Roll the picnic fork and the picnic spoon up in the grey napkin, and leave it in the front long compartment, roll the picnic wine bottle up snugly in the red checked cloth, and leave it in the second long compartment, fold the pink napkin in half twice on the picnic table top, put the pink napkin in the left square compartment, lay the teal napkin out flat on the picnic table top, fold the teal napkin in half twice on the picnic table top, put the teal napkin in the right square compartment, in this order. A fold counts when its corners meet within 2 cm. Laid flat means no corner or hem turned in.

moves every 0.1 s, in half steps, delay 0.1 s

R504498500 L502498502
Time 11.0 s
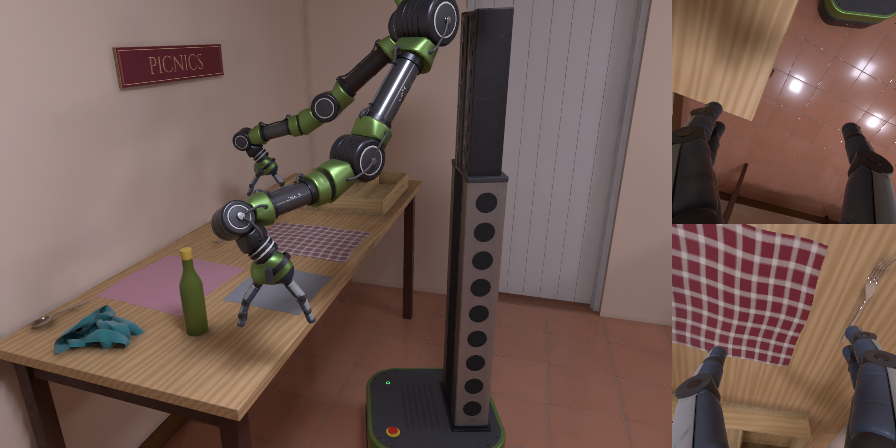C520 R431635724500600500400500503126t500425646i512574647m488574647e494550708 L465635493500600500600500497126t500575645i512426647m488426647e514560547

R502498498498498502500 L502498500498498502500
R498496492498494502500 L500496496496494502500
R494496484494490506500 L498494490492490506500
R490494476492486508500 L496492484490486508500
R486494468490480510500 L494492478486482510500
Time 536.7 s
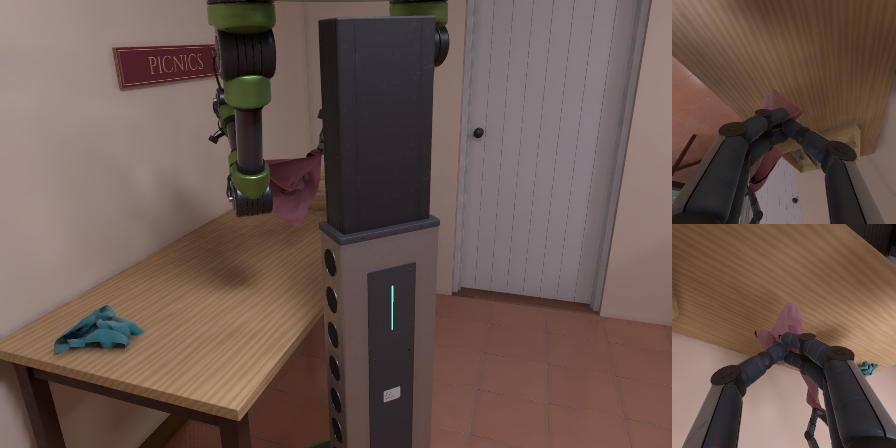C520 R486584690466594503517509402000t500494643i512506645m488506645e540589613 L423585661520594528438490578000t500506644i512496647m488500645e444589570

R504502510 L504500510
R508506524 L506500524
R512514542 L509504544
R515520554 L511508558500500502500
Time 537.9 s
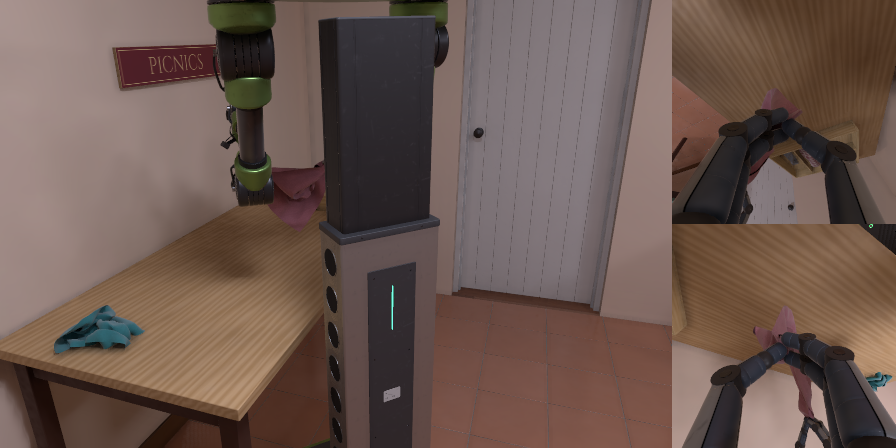C520 R491601704466594504517511402000t500494643i512506645m488506645e543590613 L426596683517595527438489577000t500506644i512496647m488500645e445586580

R508576460504500498500 L500572494502500504500
R508574458506500496500 L500578490502500504500
R505568456 L498580488502498504500
R503564452504502498500 L496578486500498504500
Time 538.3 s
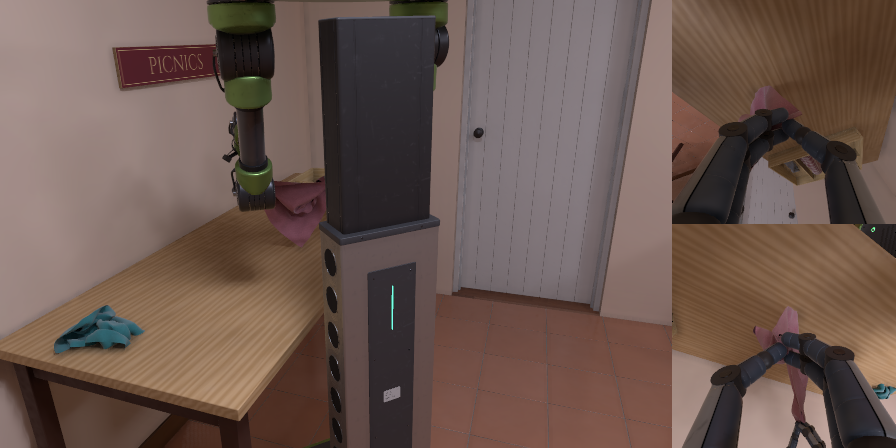C520 R492614698467594506517513402000t500494643i512506645m488506645e547592602 L426609682515595528438487577000t500506644i512496647m488500645e446588574

R501560448 L496574480500498504500
R499558446504502500500 L494570472502498504500
R497558442 L492566466502498504500
R497558440504500498500 L490564460502496504500
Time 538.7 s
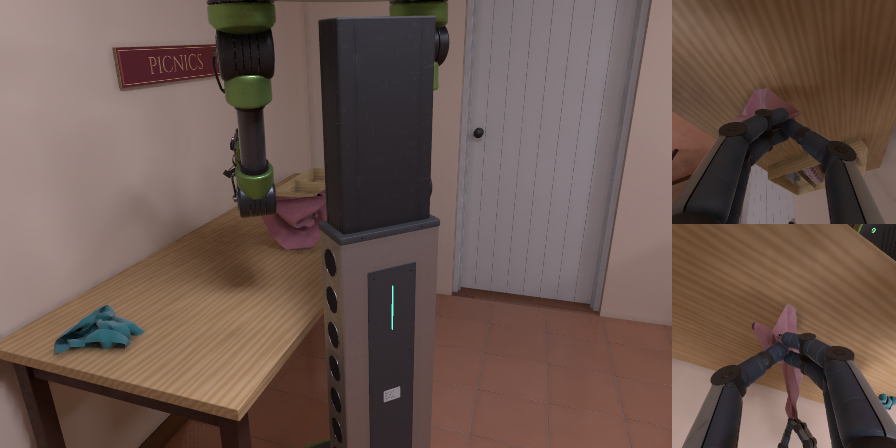C520 R492624689468594508516514402000t500494643i512506645m488506645e552594592 L425621679512595528437485576000t500506644i512496647m488500645e448591567

R497556438 L489562452
R497556436 L489560448502496502500
R497556436502500500500 L489560444
R499558436504500500500 L489560444500498502500
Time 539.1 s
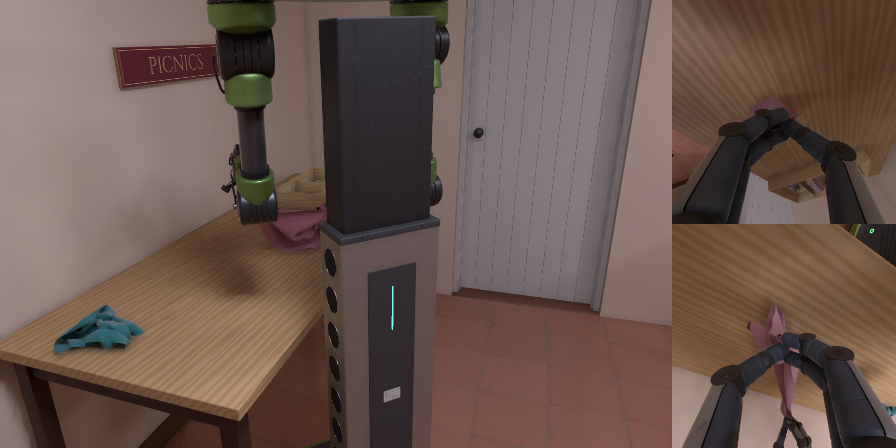C520 R492633679469595510516515403000t500494643i512506645m488506645e557593583 L423631671511595529436484575000t500506644i512496647m488500645e449592558

R499556438 L489560444500498504500
R499556440 L489558446500496504500
R497554440502500498500 L491556446
R497554438 L493556446500496502500
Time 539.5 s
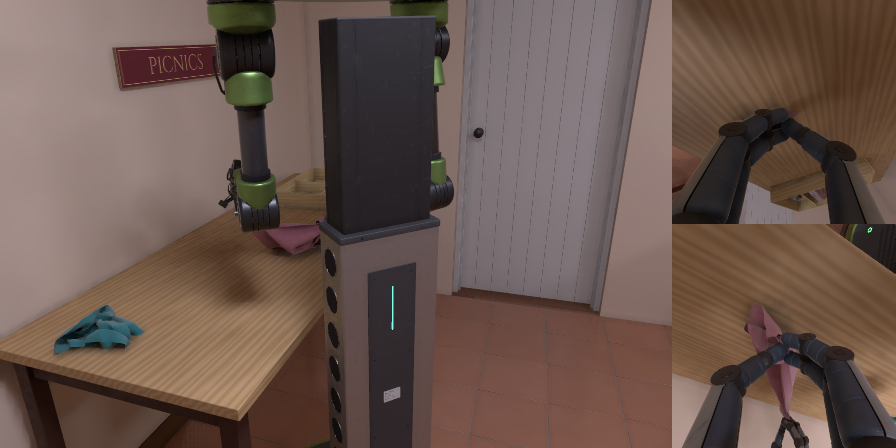C520 R491643669469594511516517403000t500494643i512506645m488506645e563592576 L421641662509595530435483574000t500506644i512496647m488500645e451593549

R499552436502500498500 L495556446
R499552436502500498500 L497554444500498504500
R499550438 L497552442500498504500
R501550438502500498500 L497552442
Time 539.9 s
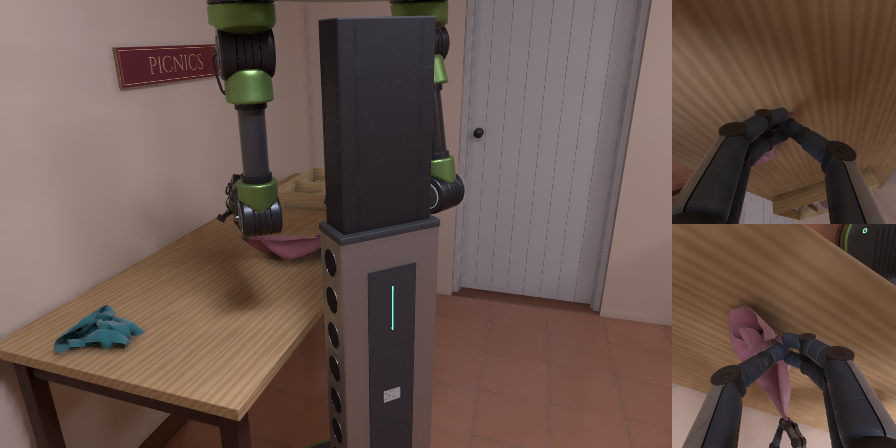C520 R491652659471595512517518403000t500494643i512506645m488506645e569591572 L420651653507595530434482573000t500506644i512496647m488500645e453594541

R501544444 L497546446500496502500
R501538448502500500500 L497540454
R500528458502500500500 L500530462
R500520466 L500522472500498502500
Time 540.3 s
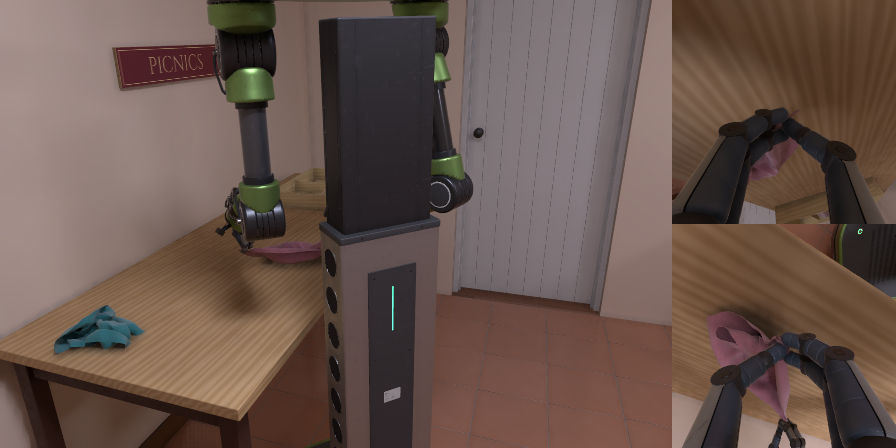C520 R491659650471595513517519403000t500494643i512506645m488506645e574590571 L420658645506595530433482572000t500506644i512496647m488500645e456593535

R500512478 L500512482
hold
hold
hold
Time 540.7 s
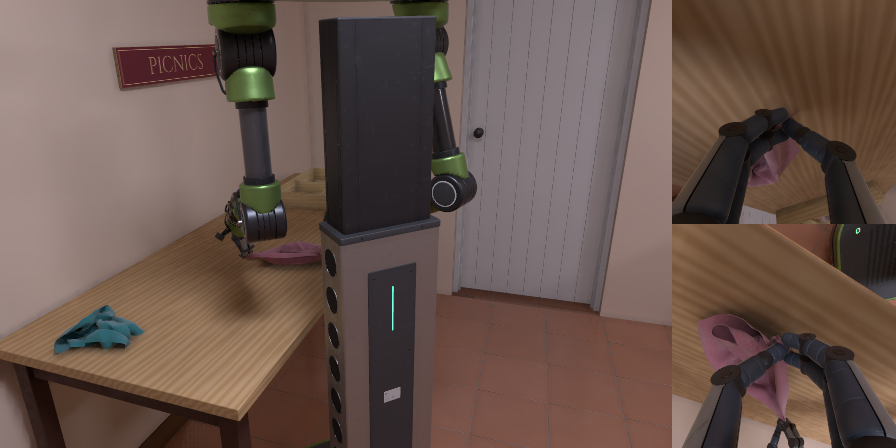C520 R491660648471595514517519403000t500494643i512506645m488506645e575589571 L420659643505595530433481572000t500506644i512496647m488500645e456593534

hold
hold
hold
hold
hold
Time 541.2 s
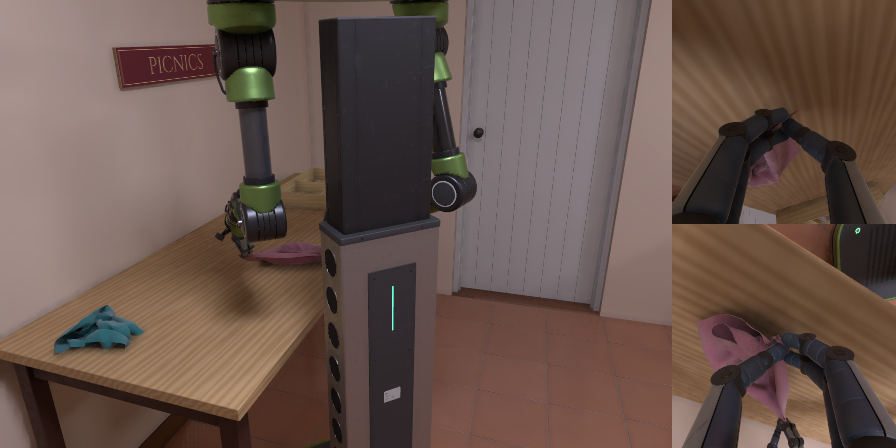C520 R491660648471595514517519403000t500494643i512506645m488506645e575589571 L420659643505595530433481572000t500506644i512496647m488500645e456593534

hold
hold
hold
hold
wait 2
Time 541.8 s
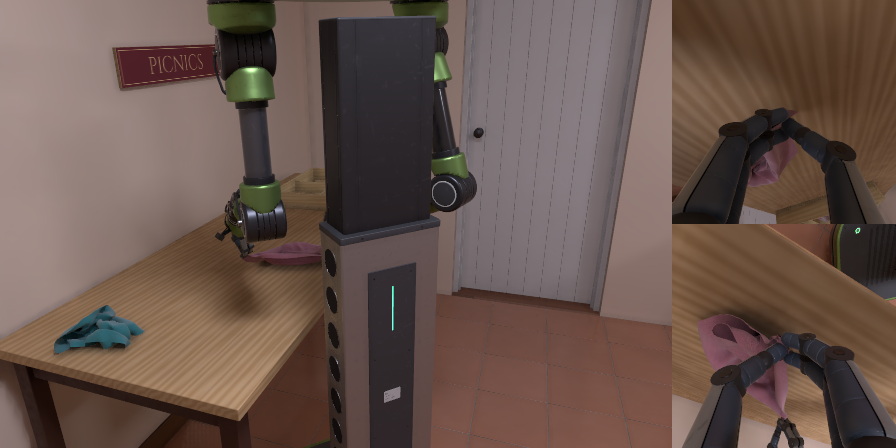C520 R491660648471595514517519403000t500494643i512506645m488506645e575589571 L420659643505595530433481572000t500506644i512496647m488500645e456593534

hold
hold
hold
hold
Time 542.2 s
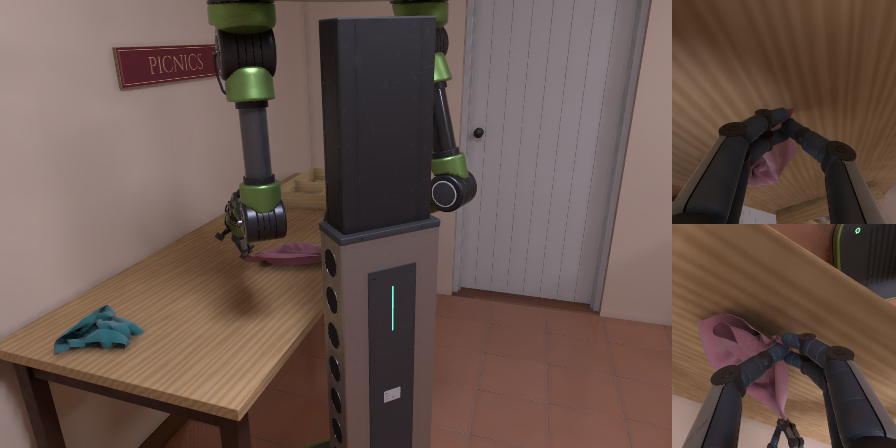C520 R491660648471595514517519403000t500494643i512506645m488506645e575589571 L420659643505595530433481572000t500506644i512496647m488500645e456593534

hold
hold
hold
hold
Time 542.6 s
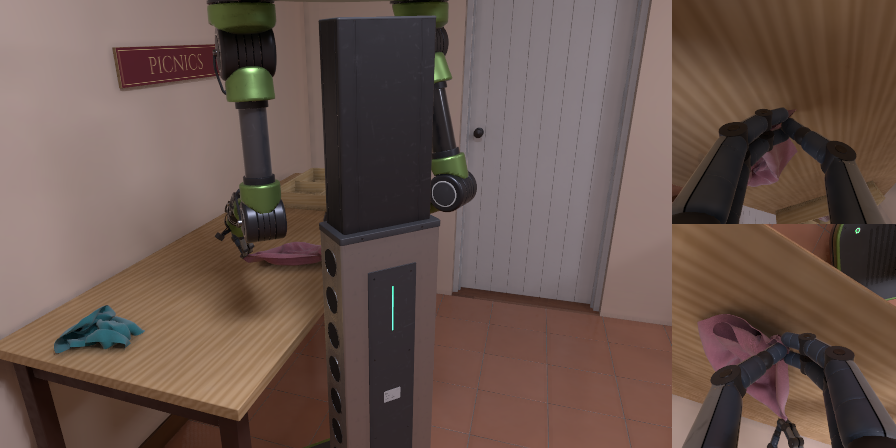C520 R491660648471595514517519403000t500494643i512506645m488506645e575589571 L420659643505595530433481572000t500506644i512496647m488500645e456593534

R498488500 L500488500
R498474504498500500500 L500476502500502498500
R498452508 L500460506
R498438514496500498500 L498446512498504498500
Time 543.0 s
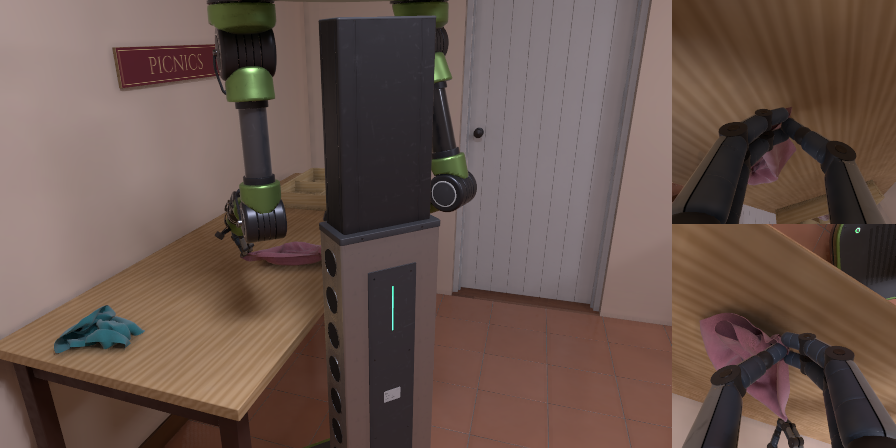C520 R490658648471595513517518403000t500494643i512506645m488506645e575590571 L420657643505595530433482572000t500506644i512496647m488500645e456593534

R496426522494500498500 L498436518496504496500
R496424530492498498500 L496432522496504496500
R496426536492498500500 L496432526496504496500
R496432540492498500500 L496436530496504496500
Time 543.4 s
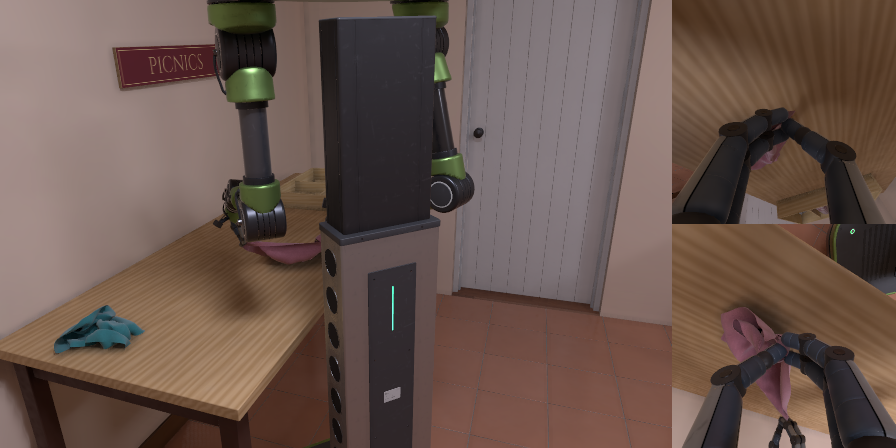C520 R490646652472595510517515403000t500494643i512506645m488506645e571590572 L419647646508596528434484574000t500506644i512496647m488500645e455593537

R494440542494498500500 L496438534496504496500
R495446544494498498500 L496444536496504496500
R497454548494500498500 L496448540496504496500
R499458552494502498500 L496454542
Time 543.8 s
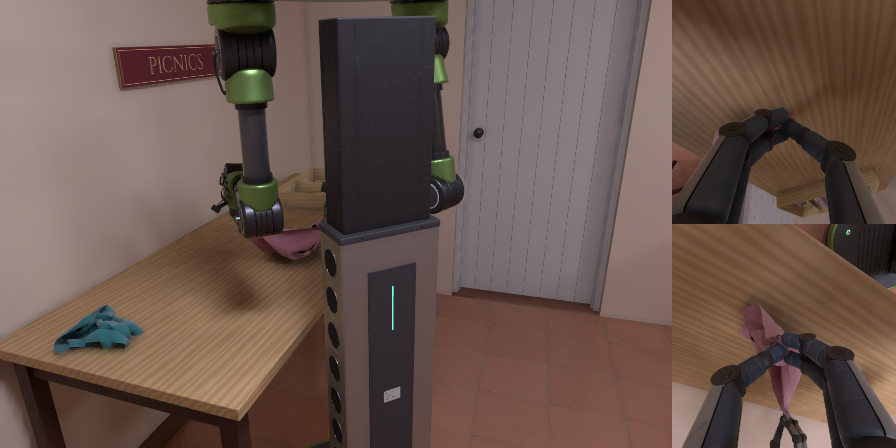C520 R489637660472596505518511402000t500494643i512506645m488506645e565592576 L419637652510596525435487575000t500506644i512496647m488500645e452594545

R497462560494502498500 L497458548496502496500
R495462566 L495460554
R491466574496502498500 L493462562
R491470576496502498500 L493466566498502500500
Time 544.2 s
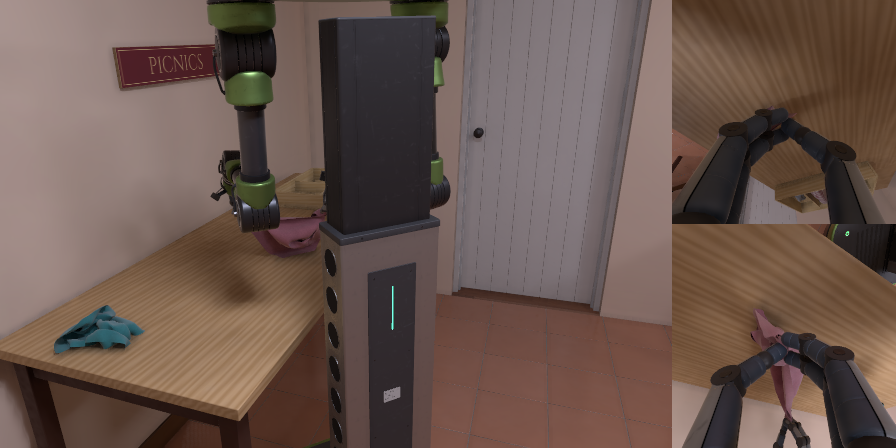C520 R488630670473596503517508402000t500494643i512506645m488506645e557594585 L418630661512596523436490576000t500506644i512496647m488500645e449593555

R489476576496502498500 L493470568498502500500
R491482574496502498500 L493476566
R493492572496502498500 L493484564498500498500
R493502570496504498500 L493494560
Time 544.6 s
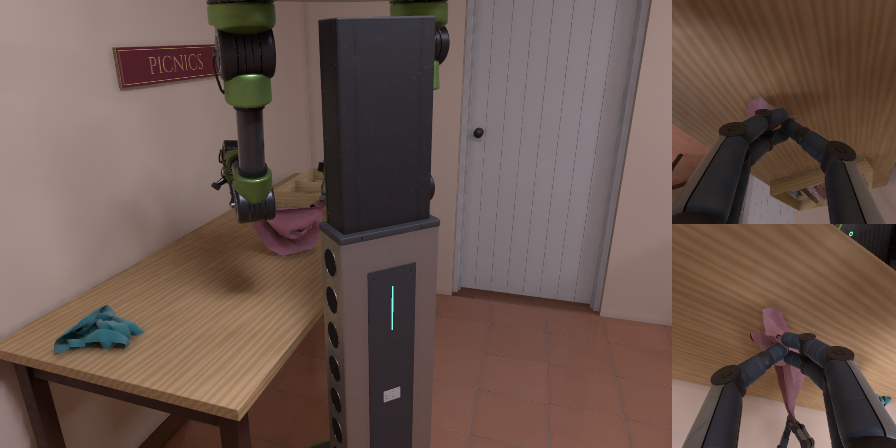C520 R486627683474597500516504401000t500494643i512506645m488506645e549593596 L416626672513597522437491577000t500506644i512496647m488500645e445590567

R493514566496504498500 L495506558
R491524564496506498500 L495518556
R491536562 L493528554
R491544562498506500500 L491536552
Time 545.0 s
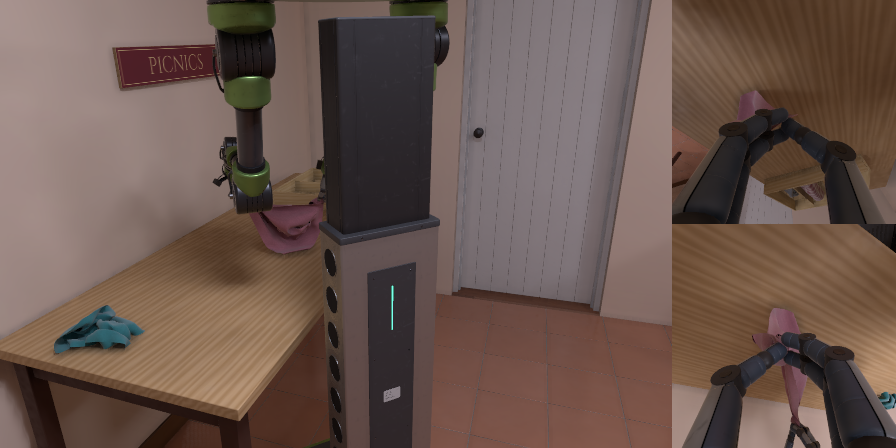C520 R485630694475597498514501401000t500494643i512506645m488506645e544592605 L415628682514597521437492577000t500506644i512496647m488500645e443587576

R491552560498506500500 L491546548
R491554556 L493548544
R491548544498504498500 L494544536
R494536530 L496534526
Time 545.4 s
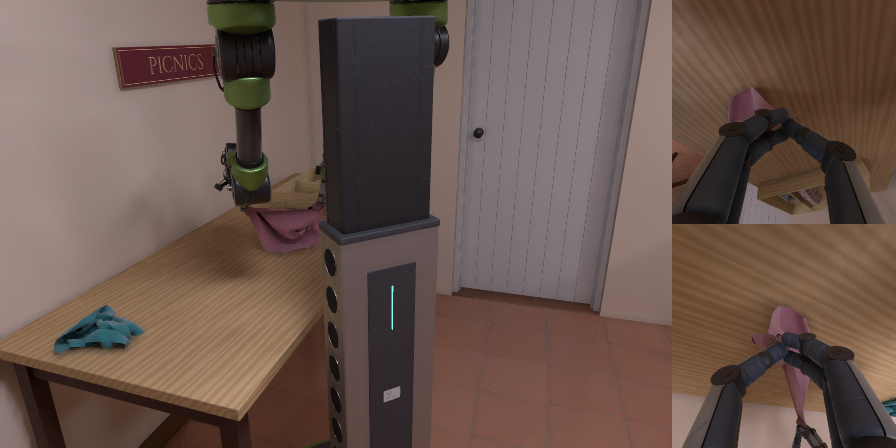C520 R483639705475597497511500401000t500494643i512506645m488506645e540589613 L414635691514597521437492577000t500506644i512496647m488500645e441584583

R496522516 L498520514
L500508504
hold
hold
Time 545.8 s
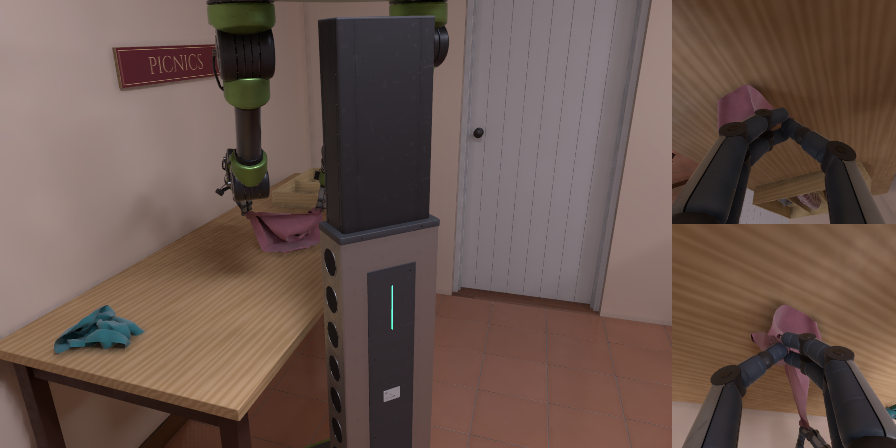C520 R482643708476597497510499401000t500494643i512506645m488506645e539589616 L413639694514597521437492577000t500506644i512496647m488500645e441583585

hold
hold
hold
hold
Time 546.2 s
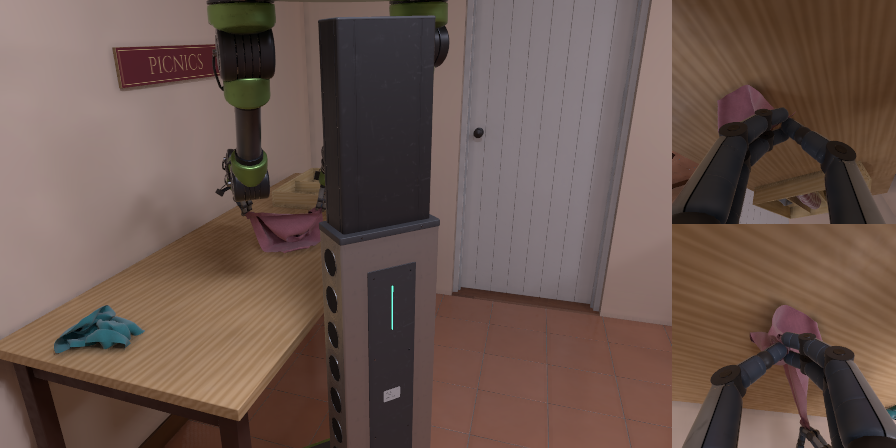C520 R482643708476597497510499401000t500494643i512506645m488506645e539589616 L413639693514597521437492577000t500506644i512496647m488500645e441583585

hold
hold
hold
hold
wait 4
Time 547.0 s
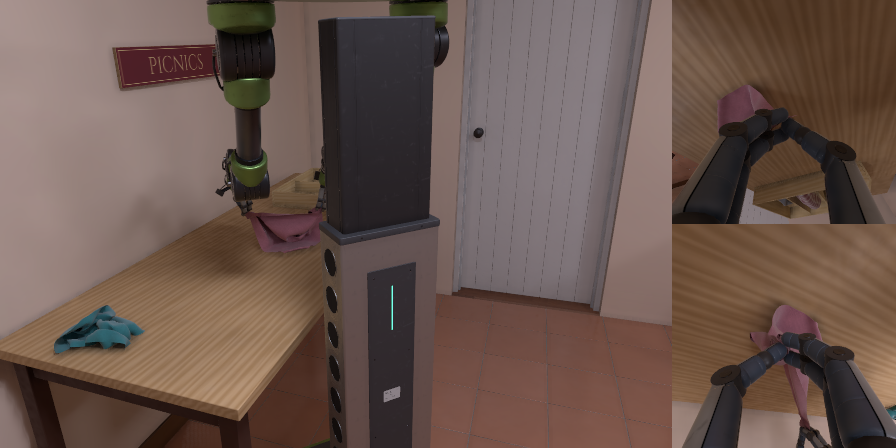C520 R482643708476597497510499401000t500494643i512506645m488506645e539589616 L413639694514597521437492577000t500506644i512496647m488500645e441583585

hold
hold
hold
B502498500
B509492500
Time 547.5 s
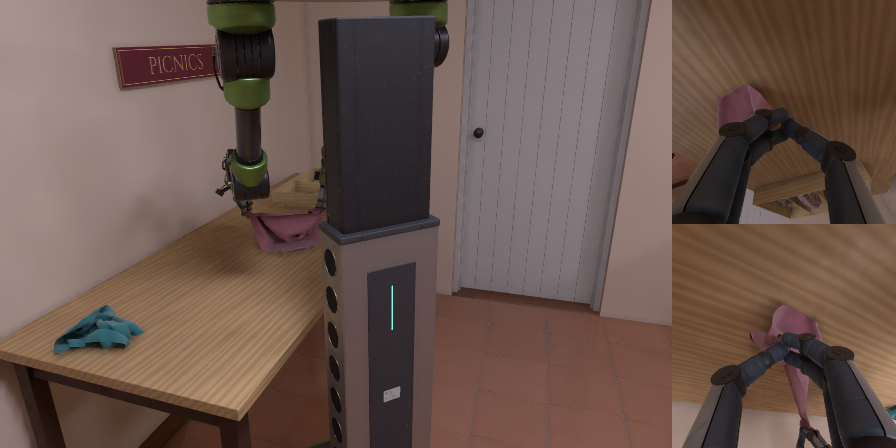C520 R482643708476597497510499401000t500494643i512506645m488506645e539589616 L413639694514597521437492577000t500506644i512496647m488500645e441583585

B519482500
B529473500
B537466500
B543461500
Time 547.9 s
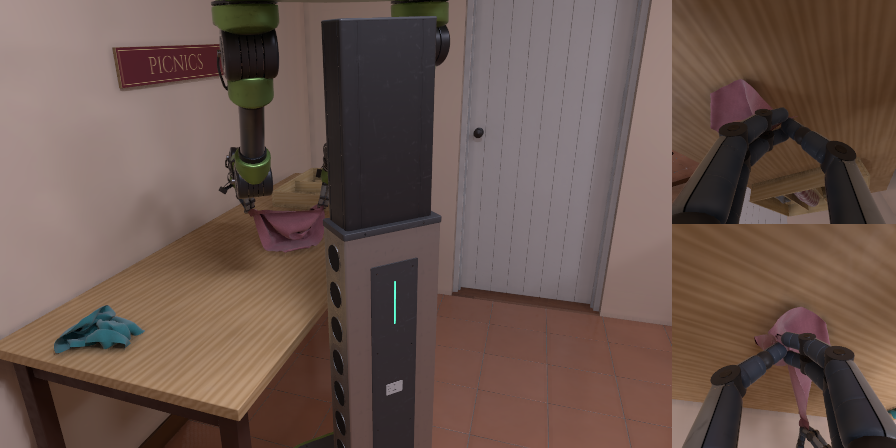C520 R486642719476597497510500401000t500494643i512506645m488506645e544588631 L417639705514597522437492577000t500506644i512496647m488500645e446583600

B544459500
B542461501
B538466501
B531472500
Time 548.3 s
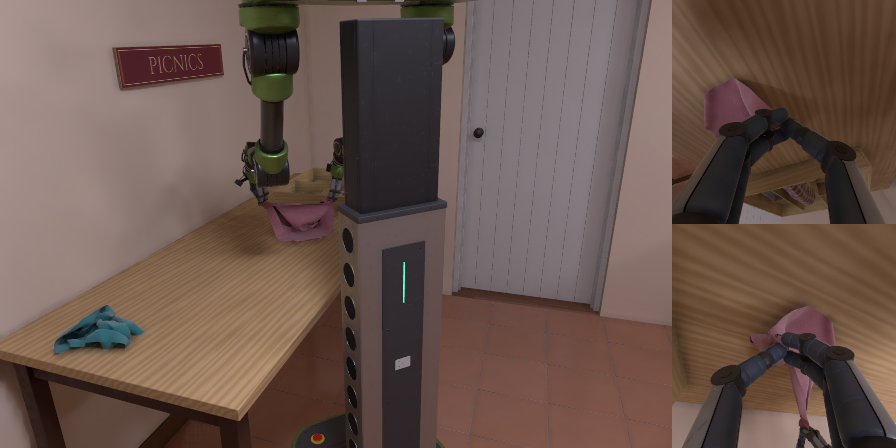C520 R495643745476597496510499401000t500494643i512506645m488506645e552589654 L426640731513597521436492577000t500506644i512496647m488500645e454583623

B521480500
B511490500
hold
hold
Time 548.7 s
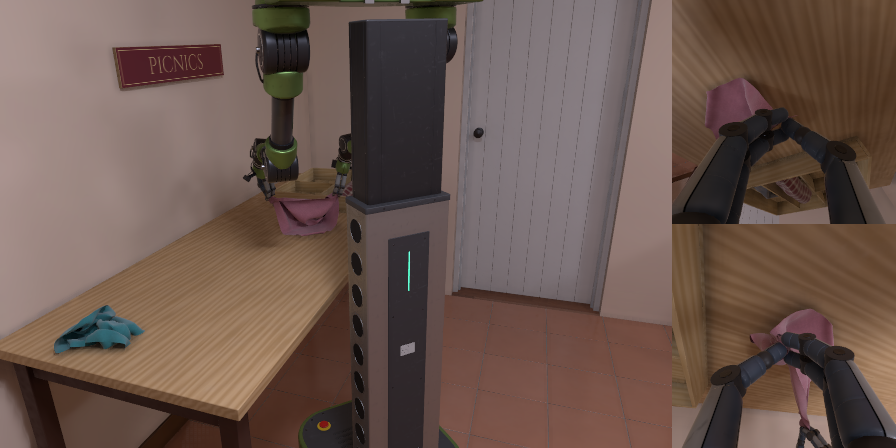C520 R498643755476597496510499401000t500494643i512506645m488506645e555589662 L429639741513597521437492577000t500506644i512496647m488500645e457584631

hold
hold
hold
hold
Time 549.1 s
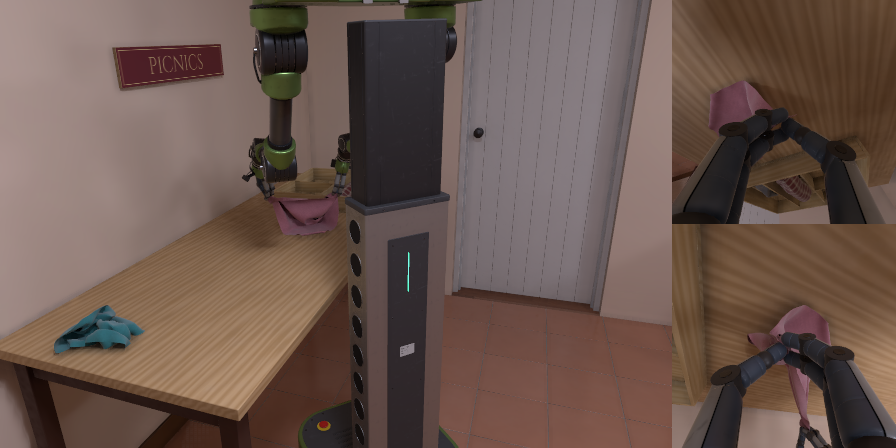C520 R497642754476597497510499401000t500494643i512506645m488506645e554589662 L428639739514597522436492577000t500506644i512496647m488500645e456583631

hold
hold
hold
hold
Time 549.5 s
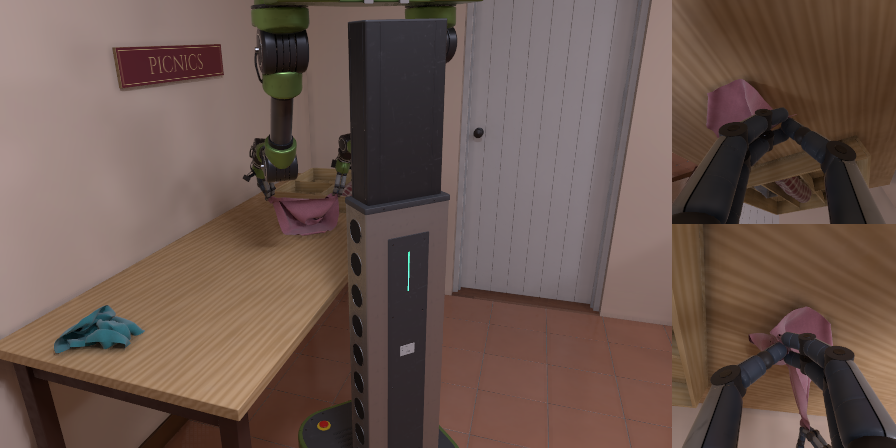C520 R498643755476597497510499401000t500494643i512506645m488506645e554589662 L429639740514597521436492577000t500506644i512496647m488500645e456583631

hold
hold
hold
hold
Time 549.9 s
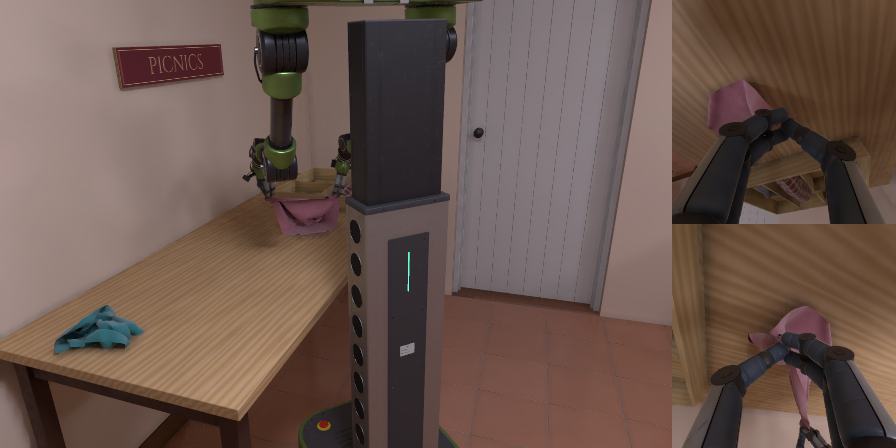C520 R498643754476597497510499401000t500494643i512506645m488506645e554589662 L429639740514597521436492577000t500506644i512496647m488500645e456583631

hold
hold
hold
hold
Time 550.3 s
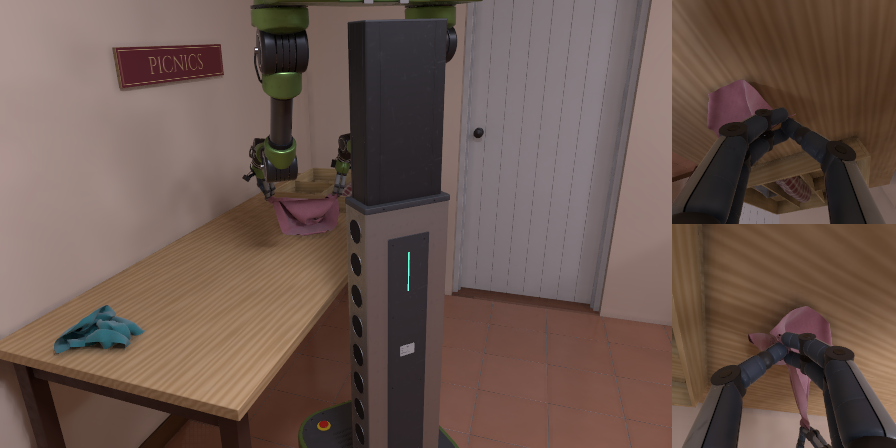C520 R498642754476597497510499401000t500494643i512506645m488506645e554589662 L429639740514597521436492577000t500506644i512496647m488500645e456583631

hold
hold
hold
hold
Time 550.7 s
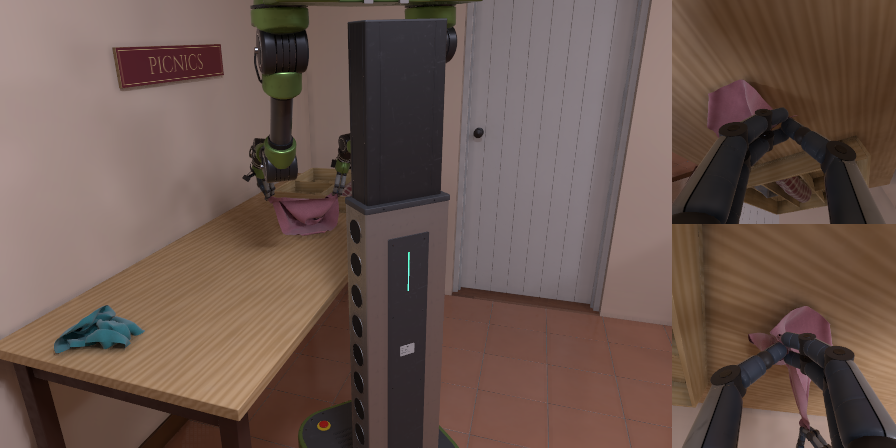C520 R498643754476597497510499401000t500494643i512506645m488506645e554589662 L429639740514597521436492577000t500506644i512496647m488500645e456583631

hold
hold
hold
hold
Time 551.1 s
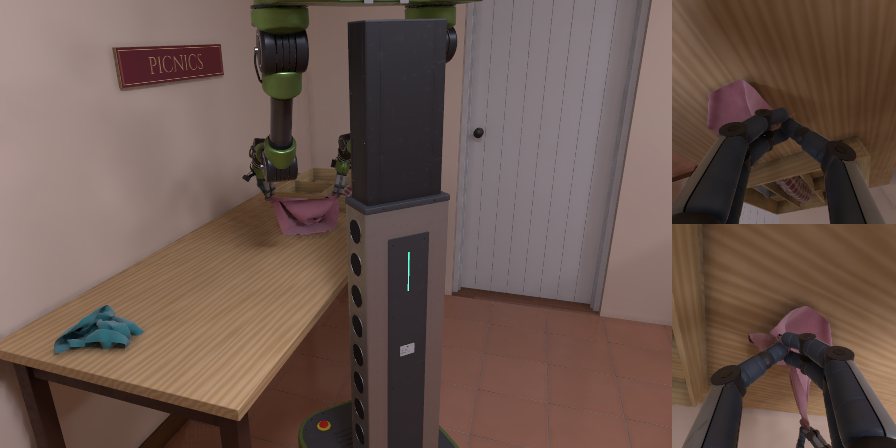C520 R498643754476597497510499401000t500494643i512506645m488506645e554589662 L429639740514597521436492577000t500506644i512496647m488500645e456583631

R502488498 L502490500
R504476500502500502500 L504480502
R508460502504498502500 L506462504502500500500
R512448506504498504500 L510450506504500500500
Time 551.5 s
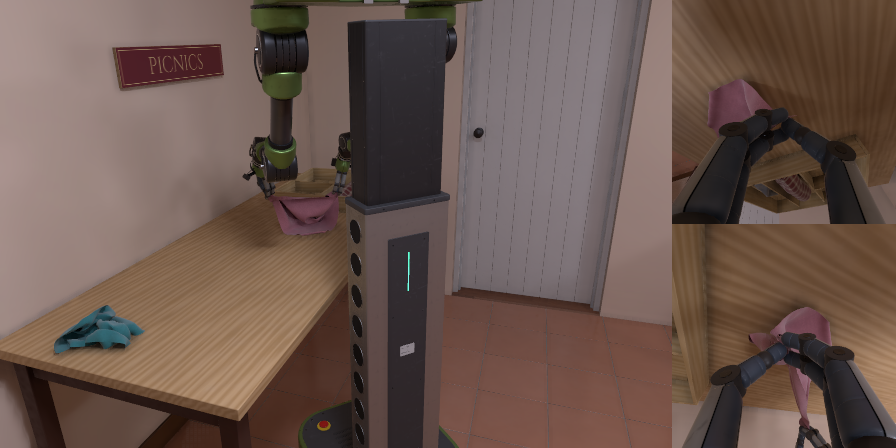C520 R498640755475597498511500401000t500494643i512506645m488506645e555589662 L429637741514597522436492577000t500506644i512496647m488500645e457583631

R514438506504498504500 L510438508504502500500
R516432504506498504500 L512432508504502498500
R516426502506496504500 L512428510504502498500
R516424502506496504500 L512430508
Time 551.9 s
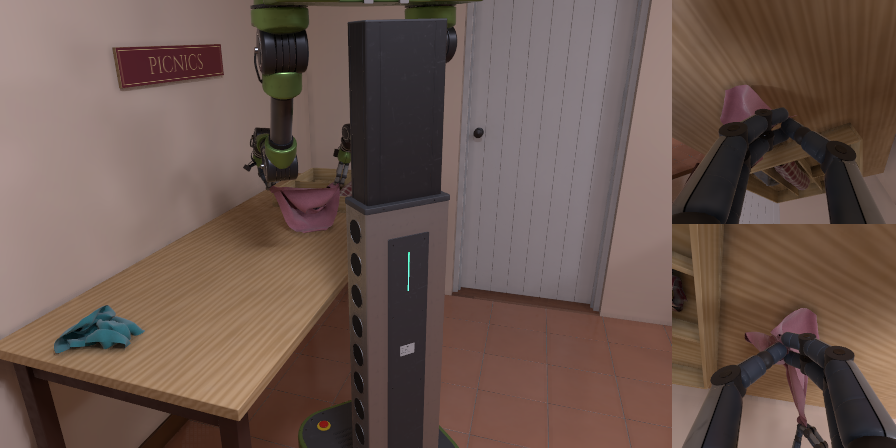C520 R500629756473596500512504401000t500494643i512506645m488506645e556589661 L431626742514596524437490577000t500506644i512496647m488500645e457583632

R516424504506498504500 L512430508504500500500
R516426504506498504500 L512432508504500500500
R516426504504498504500 L512430506504502500500
R516426502504498504500 L514430506504502498500
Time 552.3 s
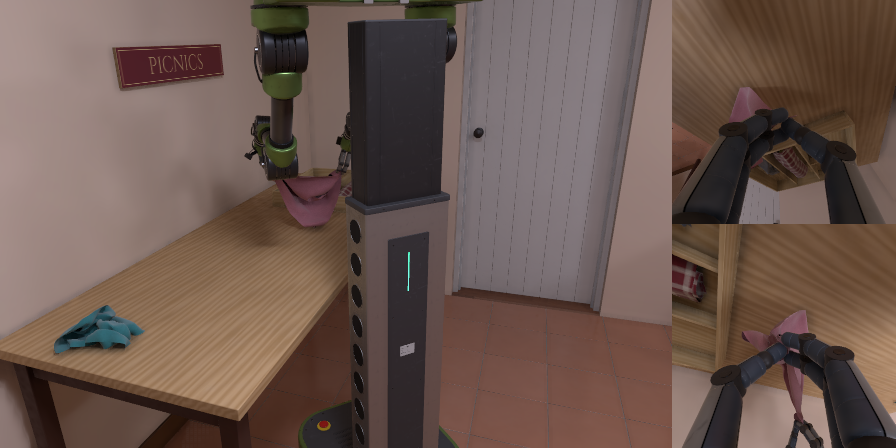C520 R503617757471596503513507401000t500494643i512506645m488506645e557589662 L433615744514595526437489577000t500506644i512496647m488500645e457582634

R516426502504498504500 L516430504
R516426502506498502500 L516432504504500498500
R514426502506496502500 L516432504
R514426502 L516432504504500500500
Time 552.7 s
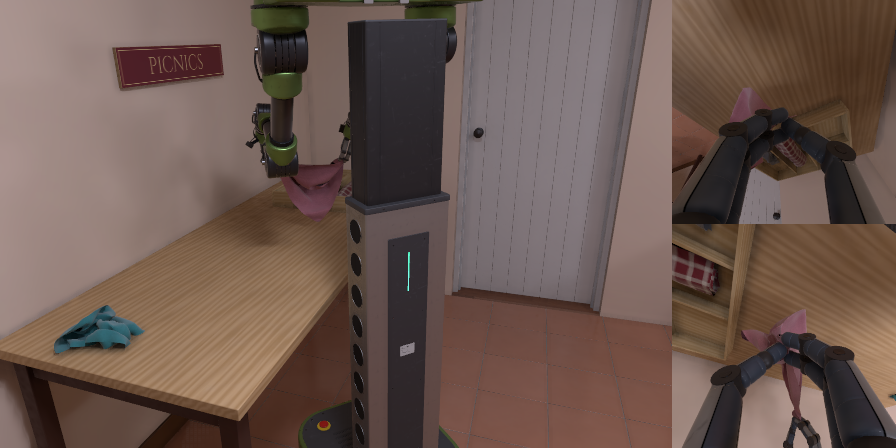C520 R505604757469595506514510402000t500494643i512506645m488506645e557588664 L435604745515595528437488577000t500506644i512496647m488500645e457581636

R514428500504498504500 L514432502
R516432498504498504500 L514436500504502498500
R514444498 L510448500
R510456498504498502500 L508460500
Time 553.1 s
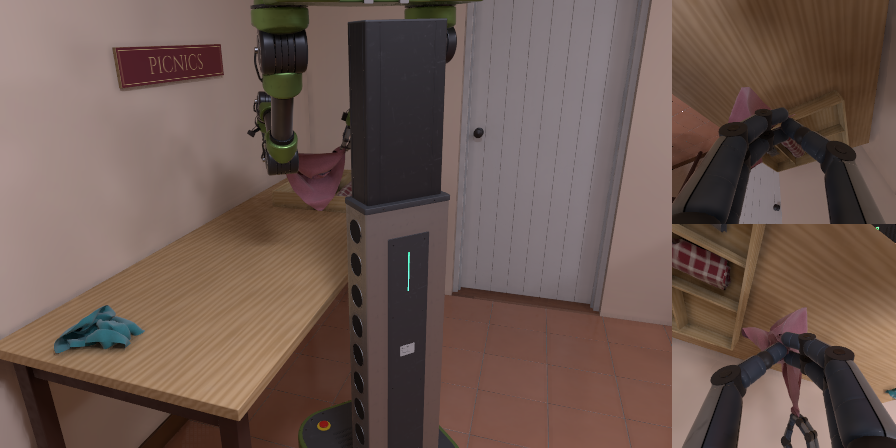C520 R508593758467594507515513402000t500494643i512506645m488506645e556587667 L438593746516594530438486577000t500506644i512496647m488500645e457579639

R506474498 L506476500
hold
hold
hold
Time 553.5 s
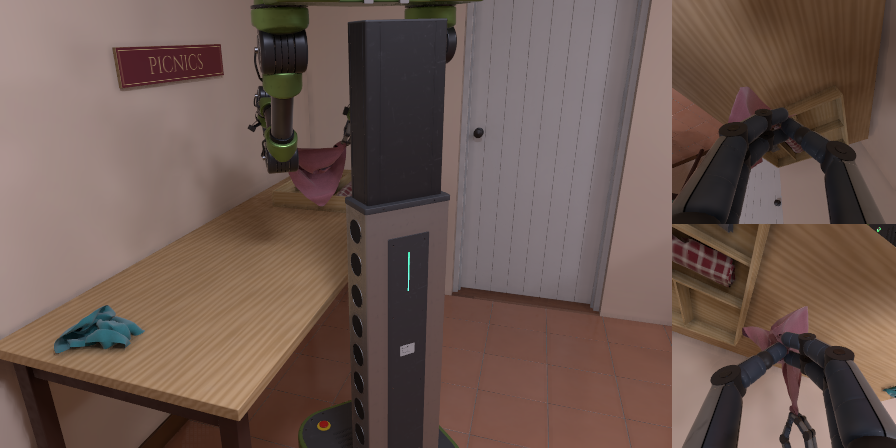C520 R508590758467594508516514402000t500494643i512506645m488506645e556587668 L438590746516594530438486577000t500506644i512496647m488500645e457578640

hold
hold
hold
L500498496
hold
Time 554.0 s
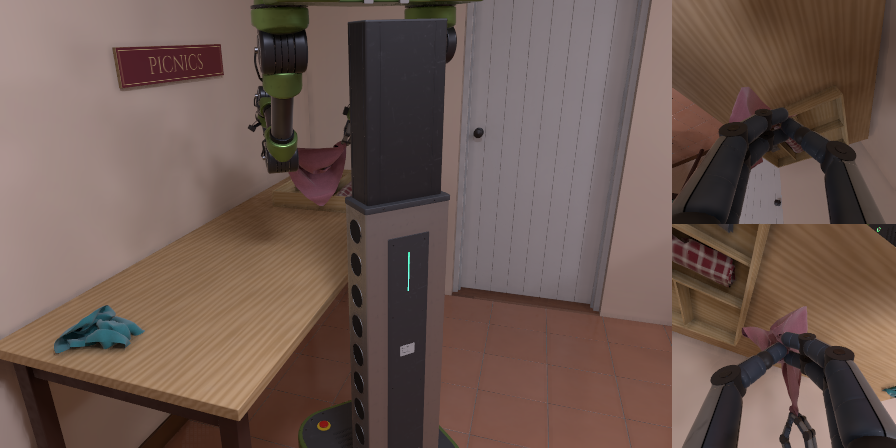C520 R508590758467594508516514402000t500494643i512506645m488506645e556587668 L438590746517594530438486577000t500506644i512496647m488500645e457578640

hold
hold
hold
hold
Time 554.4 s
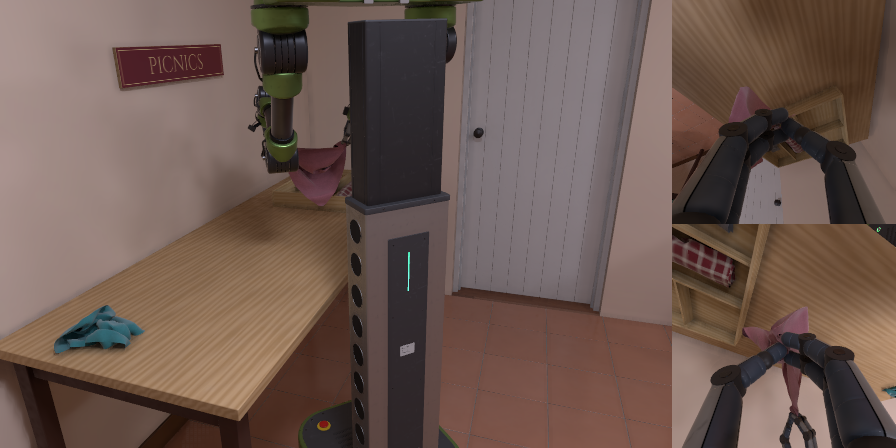C520 R508590758467594508516514402000t500494643i512506645m488506645e556587668 L438590746517594530438486577000t500506644i512496647m488500645e457579640

hold
hold
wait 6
R496502504 L496502504
R492506514 L490506512502498502500
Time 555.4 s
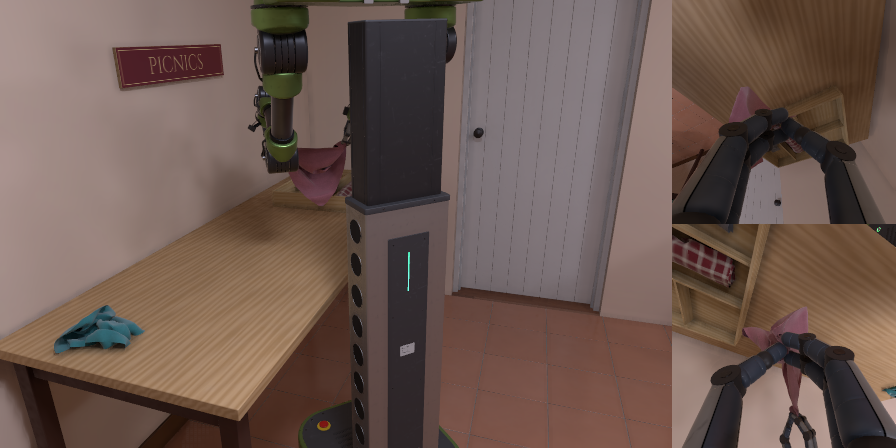C520 R508590758467594508516514402000t500494643i512506645m488506645e556587668 L438590746517594530438486577000t500506644i512496647m488500645e457578640

R484514526502500500500 L482514524
R478522534504502502500 L476522534504498504500
R472528538 L472530536
R468532538506502502500 L470532534506498504500
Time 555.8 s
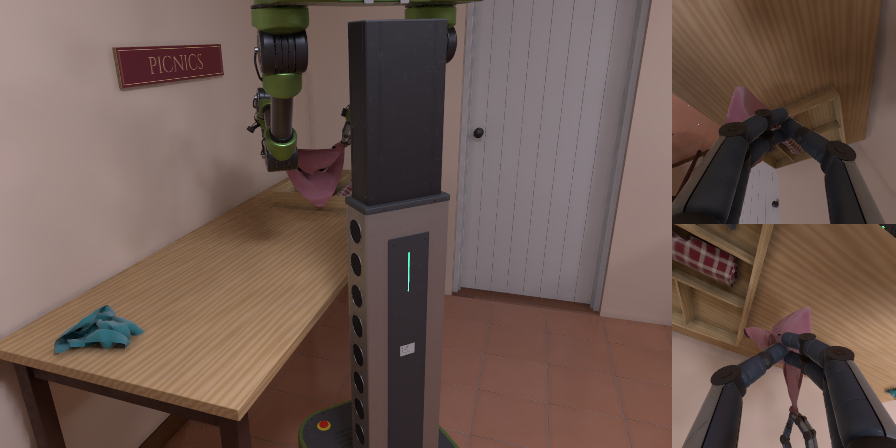C520 R506593763466594509515515402000t500494643i512506645m488506645e555586670 L435593751515594531437485577000t500506644i512496647m488500645e456577642

R470534530506502502500 L470534528506498504500
R474534522506502502500 L474532522506498504500
R482532512506502504500 L482532512506498504500
R488530506506502504500 L488532504506498504500
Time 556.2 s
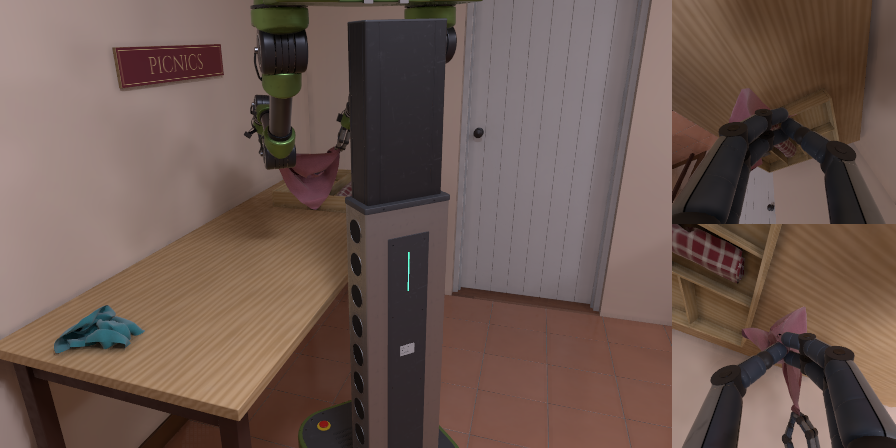C520 R501599768466593512514518403000t500494643i512506645m488506645e554585671 L431599756513593534437482576000t500506644i512496647m488500645e455576643

R496530496 L494532494504498504500
R500528484504500502500 L500528484
R506526466 L506528470502500504500
R507524448504500500500 L509526456
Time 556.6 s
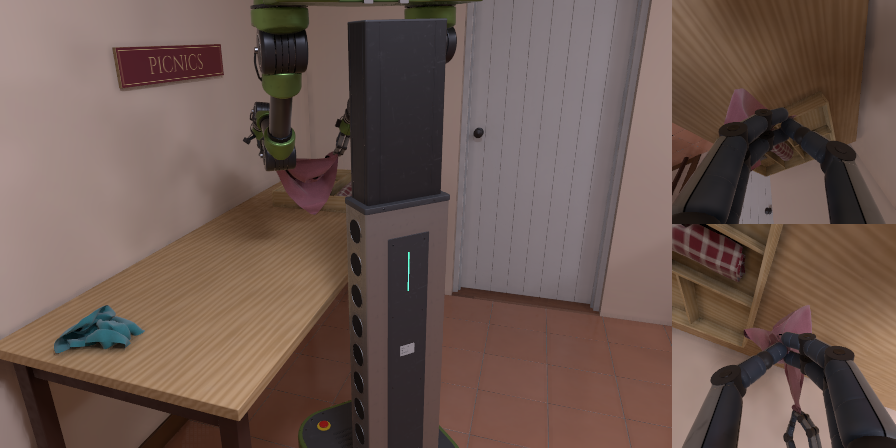C520 R500604768464592514513520403000t500494643i512506645m488506645e555587667 L430605755511593536437479575000t500506644i512496647m488500645e456578640

R509522432 L511524442
R509522424 L513522434502500502500
R509524424 L513522430
R509528428 L513522430500498502500
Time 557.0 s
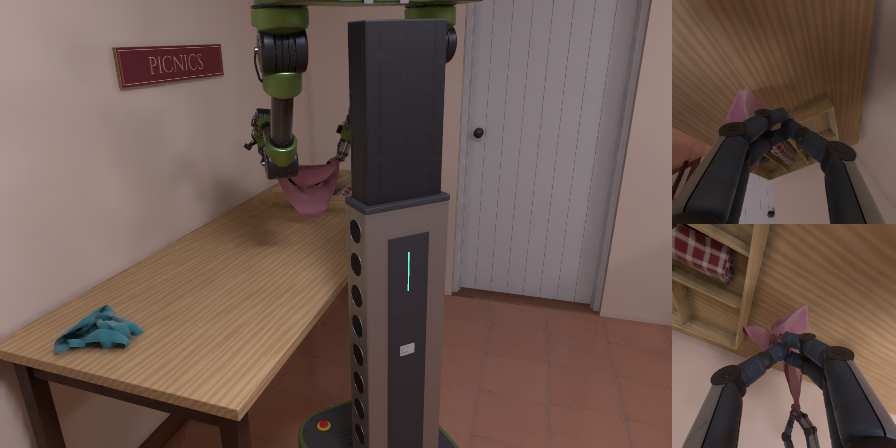C520 R501608757464592516513521403000t500494643i512506645m488506645e559591656 L431609746509593537437477574000t500506644i512496647m488500645e458584630

R509528428 L513522432
R509528428500500500500 L513522434
R511526426 L513522434
R511524424 L513522432
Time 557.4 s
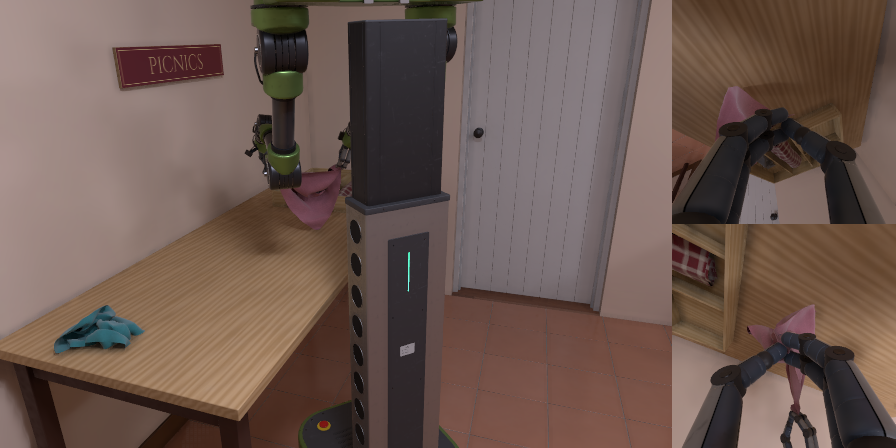C520 R503613745465592516513522403000t500494643i512506645m488506645e564593645 L433613735508593537437477574000t500506644i512496647m488500645e461589619

R511524424500500498500 L513522428498498502500
R511524424 L511522428
R509528426 L509524430
R509530428 L507526432
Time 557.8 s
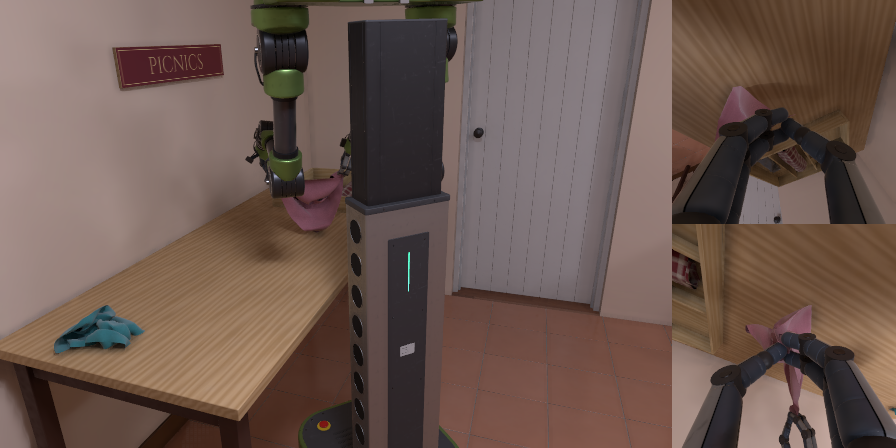C520 R504617733465592516513522403000t500494643i512506645m488506645e570594634 L435616724507593536436476573000t500506644i512496647m488500645e464592608

R507536430500500498500 L507528436
R505536432 L507530438500498500500
R503540432 L505534438
R503542434500498498500 L505538440498498500500
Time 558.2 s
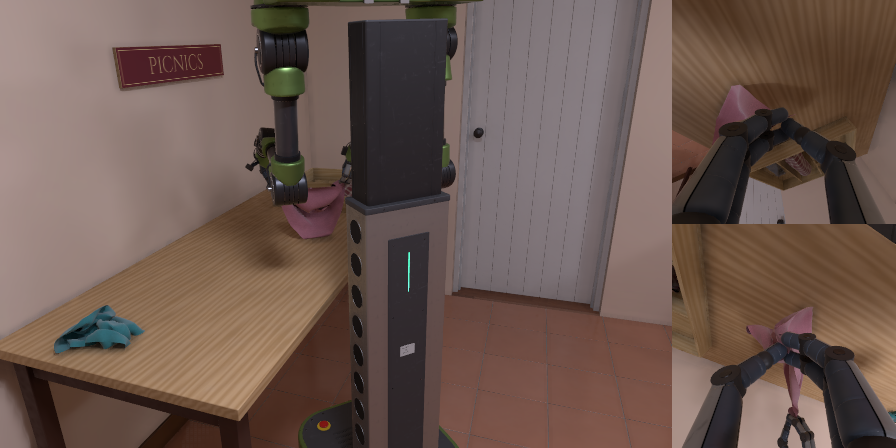C520 R505623722466593516513522403000t500494643i512506645m488506645e576593625 L436621713507593536436476573000t500506644i512496647m488500645e466593598

R503544436 L505542442
R503546440 L505544444
R503548444 L505544448500498502500
R503550448498500498500 L505542450500498502500
